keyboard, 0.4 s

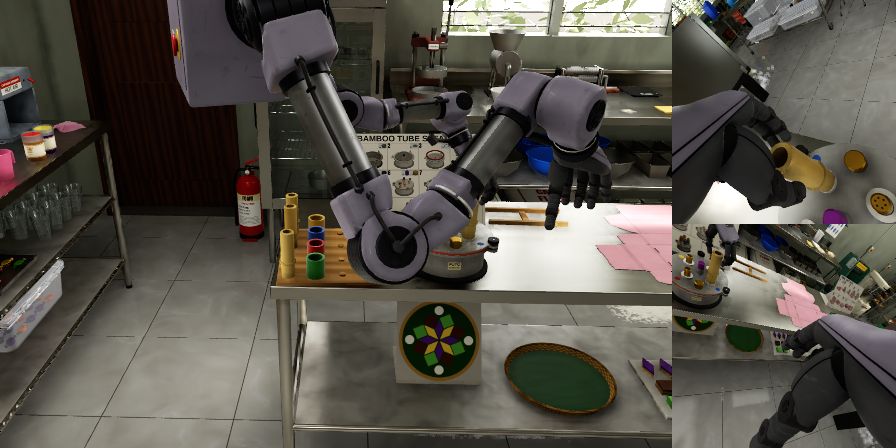R 375 392 888, 0 100 0, 60 0 80, 96, tips 15 -12 123, 26 105 124, 5 106 125, -16 106 122, -40 102 103. L 356 579 1404, 1 100 2, -75 -1 66, 49, tips 14 -14 124, 23 -79 125, 5 -79 125, -12 -42 62, -27 -38 57. Base. Camera 806, 0 43 90, 100 0 0

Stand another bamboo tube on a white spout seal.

L> r3 w1 ring 0 1 2 little -1 0 1
